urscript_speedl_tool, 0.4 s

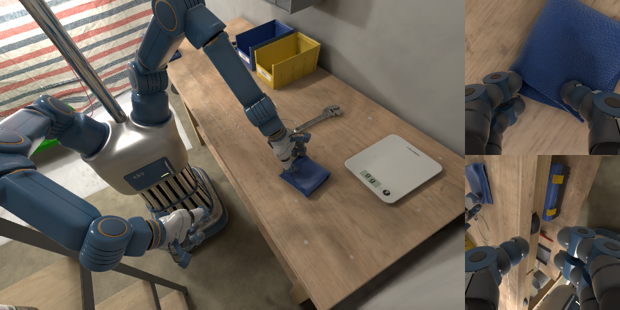R -162 537 191, 53 76 37, -62 65 -43, 25, tips 0 -25 116, 15 23 117, -15 23 118. L 116 606 416, 46 87 -17, -35 0 -94, 37, tips 0 30 116, 15 -29 117, -15 -29 117. Camera 642, -12 80 59, 99 14 0

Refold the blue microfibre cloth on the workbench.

speedl(in_tool([0.000, 0.000, 0.000, 0.00, 0.00, 0.00]), a=5) # right
rq_move(198) # right
set_thumb([0.000, 0.000, 0.000]) # right
set_index([0.000, 0.000, 0.000]) # right
set_middle([0.000, 0.000, 0.000]) # right
speedl(in_tool([-0.101, 0.086, -0.055, 0.00, -0.14, 0.00]), a=5) # left
rq_move(171) # left
set_thumb([0.000, 0.000, 0.000]) # left
set_index([0.000, 0.000, 0.000]) # left
set_middle([0.000, 0.000, 0.000]) # left
